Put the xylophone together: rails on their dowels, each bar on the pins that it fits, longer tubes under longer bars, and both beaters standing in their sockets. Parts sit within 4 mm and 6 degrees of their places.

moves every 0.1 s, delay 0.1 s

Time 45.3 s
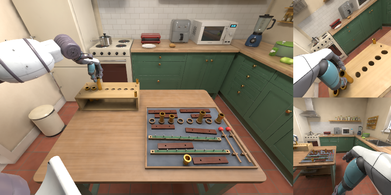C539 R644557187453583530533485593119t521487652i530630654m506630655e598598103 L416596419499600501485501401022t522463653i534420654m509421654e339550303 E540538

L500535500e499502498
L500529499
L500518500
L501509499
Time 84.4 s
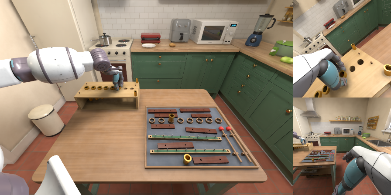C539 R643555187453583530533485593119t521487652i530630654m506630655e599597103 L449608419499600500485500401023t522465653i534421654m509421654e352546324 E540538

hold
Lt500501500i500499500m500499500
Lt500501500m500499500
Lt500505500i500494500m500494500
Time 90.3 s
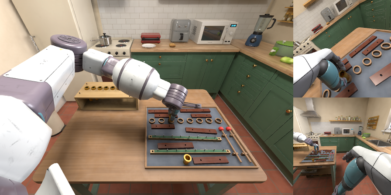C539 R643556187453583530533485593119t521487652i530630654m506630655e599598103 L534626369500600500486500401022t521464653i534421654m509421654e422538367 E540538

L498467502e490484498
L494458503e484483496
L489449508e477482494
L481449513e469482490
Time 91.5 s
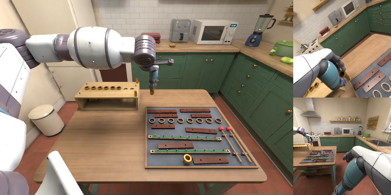C539 R643556187453583530533485593119t521487652i530630654m506630655e599597103 L502589391500600500486500401022t521464653i534421654m509421654e385530352 E540538

L454490529e465513476
L453492530
L453494531
L453498532
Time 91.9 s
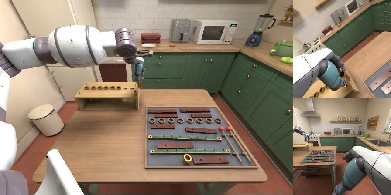C539 R643555187453583530533484593119t521487652i530630654m506630655e599597103 L483585403500600500485500401022t521464653i534421654m509421654e370536342 E540538

L454503531
L455510528
L464520523
L476527517t502487497m499506498
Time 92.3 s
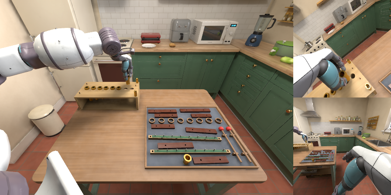C539 R643555187453583530533485593119t521487652i530630654m506630655e599597103 L463589416500600500485500401022t521464653i534421654m509421654e359542332 E540538

L489525510
L497517504
L501508500
L501504499
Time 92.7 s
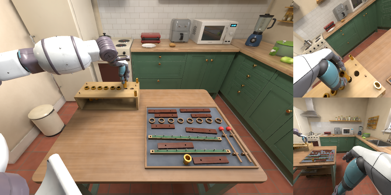C539 R643555187453583530533485593119t521487652i530630654m506630655e599597103 L460596419500600500485500401022t521464653i534421654m508421654e358543331 E540538

hold
L500501500
hold
L500501500
hold
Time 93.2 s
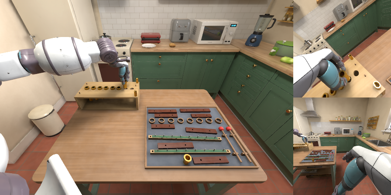C539 R643555187453583530533485593119t521487652i530630654m506630655e599597103 L460597419500600500486500401022t521464653i534421654m508421654e358543331 E540538

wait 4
L500503500
L500507500
L499510500
L499511500
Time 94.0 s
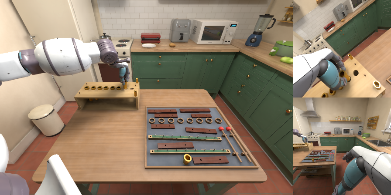C539 R643555187453583530533485593119t521487652i530630654m506630655e599597103 L460599419500600500486500401022t521464653i534421654m508421654e358543331 E540538

L499516500501500499500
L499520500
L500519499
L501514500
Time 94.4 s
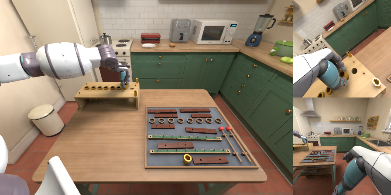C539 R643555187453583530533485593119t521487652i530630654m506630655e599597103 L460605419501600501486501401022t522464653i534421654m508421654e357544330 E540538

L501507500
hold
hold
hold
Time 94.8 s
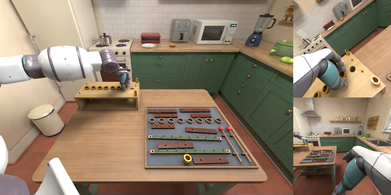C539 R643555187453583530533485593119t521487652i530630654m506630655e599597103 L460609419501600501486501401022t522464653i534421654m508421654e358544331 E540538

hold
Lt501494499i499504499m500503499
Lt501500500i500501500m500501500
L500500500t500501500i500499500m500499500
Li500499500
Lt500500499i500499500m500499500
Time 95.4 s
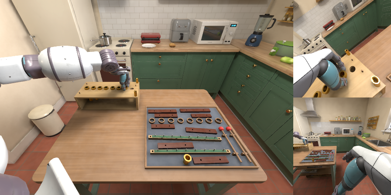C539 R643555187453583530533485593119t521487652i530630654m506630655e599597103 L460609419501600501486501401024t522466653i534420655m508421654e358544331 E540538

Lt500501500i500499500m500498500
Lt500505500i500495500m500494500
Lt500506501i500495500
Lt500506500
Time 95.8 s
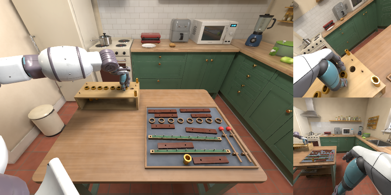C539 R643555187453583530533485593119t521487652i530630654m506630655e599597103 L460609419501600501486501401029t522467653i534417655m508417654e358544331 E540538

Lt500502500
L500496500t500501500m501499500
L500487499t500499500
L504477494
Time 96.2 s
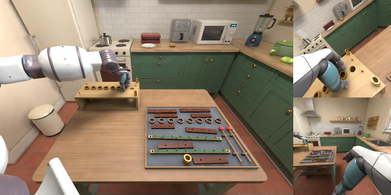C539 R643555187453583530533485593119t521487652i530630654m506630655e599597103 L460608419501600501486501401037t522472653i534414655m509414654e357544330 E540538

L511469486
L520471475t500499500
L528477466
L534487459499500501500
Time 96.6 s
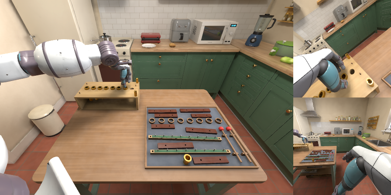C539 R643555187453583530533485593119t521487652i530630654m506630655e599597103 L466596411501600501486502401037t522471653i534414655m509413655e358543331 E540538

L537494457
L537500457
Re500500500 L537505458e520490519
L536507459e523487520
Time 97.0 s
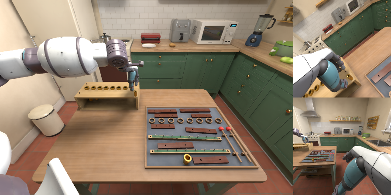C539 R643555187453583530533485593119t521487652i530630654m506630655e599597103 L480594394500600501486501401036t522470653i534414655m509413655e364540338 E540538

L539506457
L540507455
L539507458
L538507458e541485526
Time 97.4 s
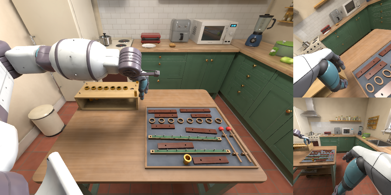C539 R643556187453583530533485593119t521487652i530630654m506630655e599597103 L494597379500600501486501401036t522470653i534414655m509413655e374536345 E540538

L537508459e545485527
L536507459e549485525
L536507458
L534508457
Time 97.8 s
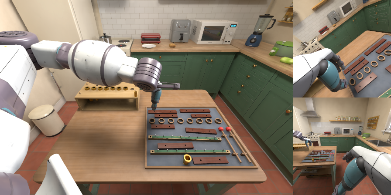C539 R643556187453583530532485593119t521487652i530630654m506630655e599597103 L509600362501600501486501401036t522470653i534414655m509413655e392531356 E540538

L536504457e560490521
L535508456e564489519
L534508456e568491515
L531510455e567498512
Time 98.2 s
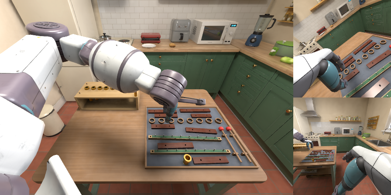C539 R643555187453583530533485593119t521487652i530630654m506630655e599597103 L525603342501600501486501401036t522470653i534414655m509413655e424526366 E540538

L527510454e566502508
L523516453e565506505
L522520452499501500500e567511501
L519526457e562518498
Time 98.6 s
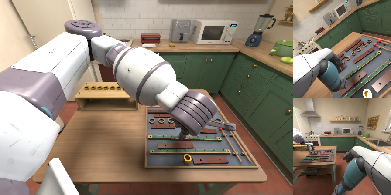C539 R643556187453583530533485593119t521487652i530630654m506630655e599598103 L536609323500600501486501401036t522470653i534414655m509413655e451528368 E540538

L515532466e551523497
L510531478e535521497
L504524489e520516497
L501513497
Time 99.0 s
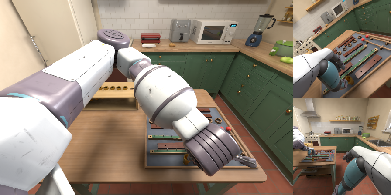C539 R643556187453583530533485593119t521487652i530630654m506630655e599597103 L541620310500600500485500401036t522470653i534414655m509413655e467536367 E540538

L499507499
hold
L500501500
hold
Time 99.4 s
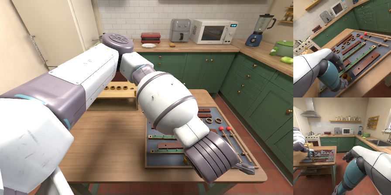C539 R643555187453583530533485593119t521487652i530630654m506630655e599597103 L542623310500600500485500401036t522470653i534414655m509413655e468537367 E540538

hold
L500500500
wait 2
L500508500
L500515500
L499517500
L499514500
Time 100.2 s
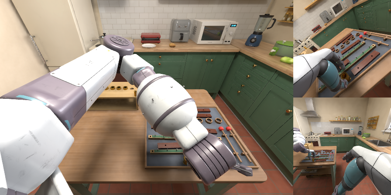C539 R643555187453583530533485593119t521487652i530630654m506630655e599597103 L541627310500600500485500401036t522470653i534414655m509413655e468541367 E540538

L500508500e502501500
Le501499500
hold
hold
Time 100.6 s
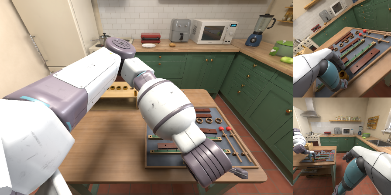C539 R643555187453583530533485593119t521487652i530630654m506630655e599597103 L541630310500600500485500401036t522470653i534414655m509413655e469542367 E540538

Lt500499500i499503500m500502500
Lt500495500i499506500m500505500
Lt500492500m500505500
Lt500496500i500506500m500505500
Lt500502500i500501500m500505500
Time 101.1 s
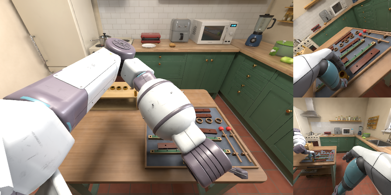C539 R643555187453583530533485593119t521487652i530630654m506630655e599597103 L541630310500600500485500401027t522466653i533419655m509418655e469542367 E540538

Lm500502500
Lt500494499i500503499m500501499
Lt501487497i500506498m499502498
Lt500490498i500505499m500501499
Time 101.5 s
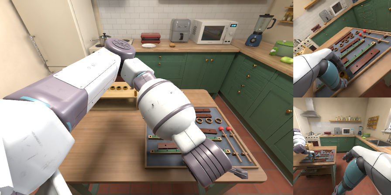C539 R643555187453583530533485593119t521487652i530630654m506630655e599597103 L541630310500600500485500401026t522466653i534420655m509420654e469542367 E540538

L500499500t501491498i499505499m500503499
L500497500i499505499m500504499
L500489500t501491498i499506498
L499480501
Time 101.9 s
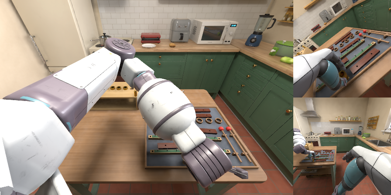C539 R643555187453583530533485593119t521487652i530630654m506630655e599597103 L541629310500600500485500401024t522465653i534421655m509420654e468541367 E540538

L495469508500499500500t501490498e486478501
L491463517500498500500e472472503
L483466529500497500500t501489498e454474504
L476474539500496500500t501488497i498506498m500505498e439482504
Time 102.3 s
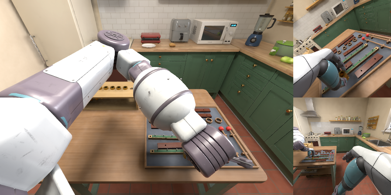C539 R643555187453583530533485593119t521487652i530630654m506630655e599597103 L539618313500600500486500401023t522464653i534421654m509420654e462534368 E540538

L471483545500496501500i498507498e434488501
L471486546500496501500t501487497e432492498
L471487545500496500500e434495493
L471486545500496500500e436498490
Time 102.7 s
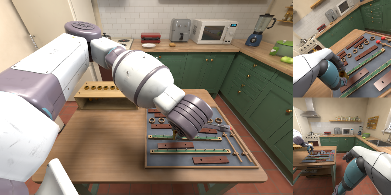C539 R643555187453583530533484593119t521487652i530630654m506630655e599597103 L527609332500600499492499400023t522464653i534421654m509420654e430528367 E540538

L470487546501496500500e440500487
L470488547501495500500e441502486
L470488547500495500500e447503483
L471487548500496500500e451504482
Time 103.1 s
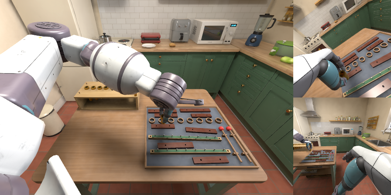C539 R643555187453583530533485593119t521487652i530630654m506630655e599597103 L517604349500600500498500400023t522464653i534421654m509420654e411528363 E540538

L470488546501496500500e453508482
L470484547501496500500e458506481
L469488546501496500500e462505481
L470486545501496500500
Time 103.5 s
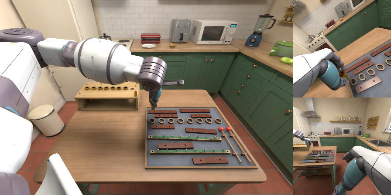C539 R643556187453583530533484593119t521487652i530630654m506630655e599598103 L505599369500600499504499400023t522464653i534421654m509420654e391531356 E540538

L471483545501496500500
L471484545500496500500
L471486546501495500500
L471487546501495500500
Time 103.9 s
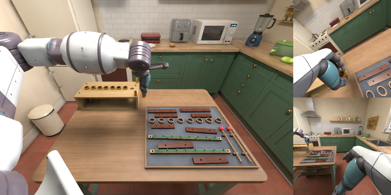C539 R643555187453583530533485593119t521487652i530630654m506630655e599597103 L491591389500600499510499400023t522464653i534421654m509420654e377533347 E540538

L471488546501496500500e487502490
L471489545501496500500e488500491
L472496543501496500500
L475508538501496500500
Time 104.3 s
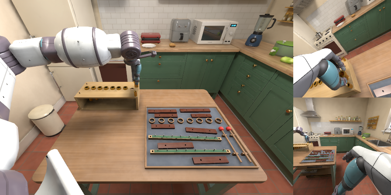C539 R643555187453583530533485593119t521487652i530630654m506630655e599597103 L479587408500600499516499401023t522464653i534421654m509420654e372535344 E540538

L483522528501497500500
L490531516501498500500
L496528506
L498518502
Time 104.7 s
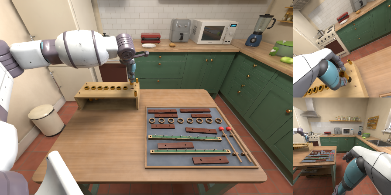C539 R643555187453583530533485593119t521487652i530630654m506630655e599597103 L472596418500600499520499402023t522464653i534421654m509420654e372537343 E540538

L500508500
L500503499
L500501500
hold
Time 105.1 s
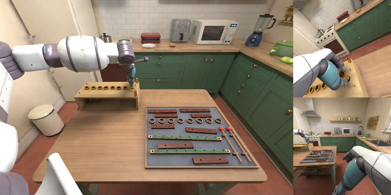C539 R643555187453583530533485593119t521487652i530630654m506630655e599597103 L472599419500600500520500402023t522464653i534421654m509420654e371538343 E540538

hold
L500501500
hold
hold
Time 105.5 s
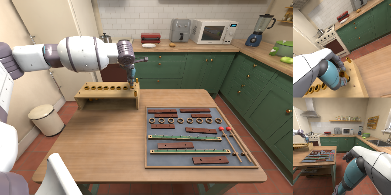C539 R643555187453583530533485593119t521487652i530630654m506630655e599597103 L472600419500600500520500402023t522464653i534421654m509420654e371538343 E540538

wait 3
L500503499
L500508498500500499500
L500513499
L500515500
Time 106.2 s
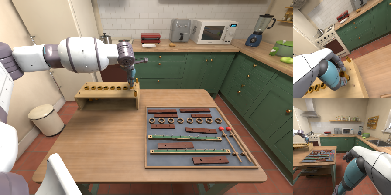C539 R643555187453583530533485593119t521487652i530630654m506630655e599597103 L472602419501600500520500402023t522464653i534421654m509420654e371538343 E540538

L500516501
L500515500
L500510500
hold
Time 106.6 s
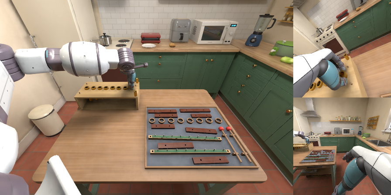C539 R643555187453583530533485593119t521487652i530630654m506630655e599597103 L472608419501600500520500402023t522464653i534421654m509420654e372539343 E540538

hold
Lt500488497i499508498
Lt500491498i499506499m500503499
Lt500497500i500502500m500501500
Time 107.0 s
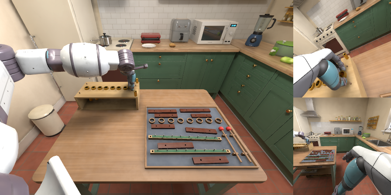C539 R643555187453583530533485593119t521487652i530630654m506630655e599597103 L472609419501600500520500402023t522464653i534421654m509420654e372539343 E540538

Lt500501500i500499500m500499500
hold
Li500499500m500499500
Lt500501500i500499500m500499500
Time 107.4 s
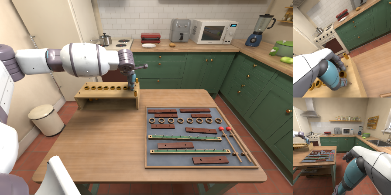C539 R643555187453583530533485593119t521487652i530630654m506630655e599597103 L472609419501600500520500402026t521466653i534419655m509419654e372539343 E540538

Lt500503500i500497500m500497500
Lt500505500i500495500m500495500
Lt500504500m500496500
Lt500502500m500498500
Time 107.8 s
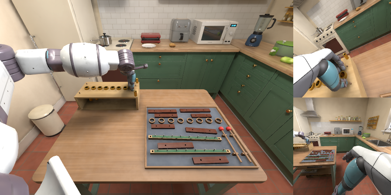C539 R643555187453583530533485593119t521487652i530630654m506630655e599597103 L472609419501600500520500402035t521470653i534415655m509414654e372539343 E540538

L500499499
L500492499
L500482499
L504470496501500500500
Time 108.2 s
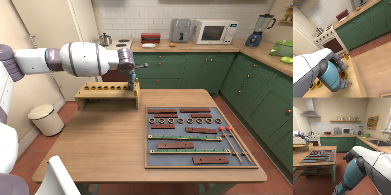C539 R643555187453583530533485593119t521487652i530630654m506630655e599597103 L472605418501600500520500402036t521470653i534414655m509414654e371539343 E540538

Re500500500 L509464490501501500500e501491500
L518471480501502500500
L526484471502503501500
L533501464501503501500
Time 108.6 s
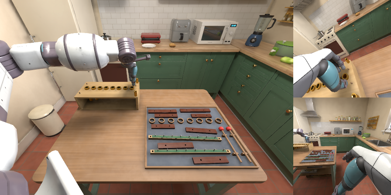C539 R643555187453583530533485593119t521487652i530630654m506630655e599597103 L478594411501600503517503402036t521470653i534414655m509414654e373536344 E540538

L536509462501503501500
L538513462502503500500e523492515
L538514461502503500500
L537513461502503500500
